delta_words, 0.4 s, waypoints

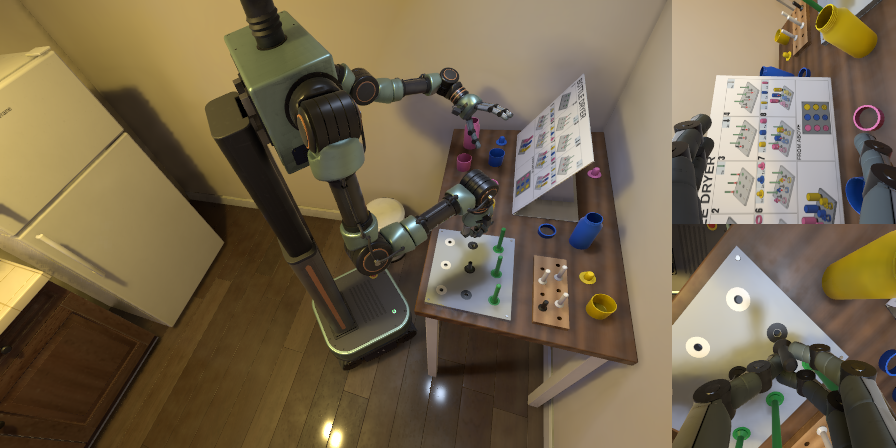R 235 884 595, 11 99 11, 89 -14 44, 0, tips 0 -8 144, 12 12 146, -12 -1 143. L 352 778 920, 49 44 -76, -46 87 20, 126, tips 0 75 145, 12 -74 147, -12 -74 147. Base. Camera 994, -18 77 61, 97 23 0

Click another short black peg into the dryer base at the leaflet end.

R down 36 tipaway 0t500515493i500479490m500494497 L right 0 B500500500
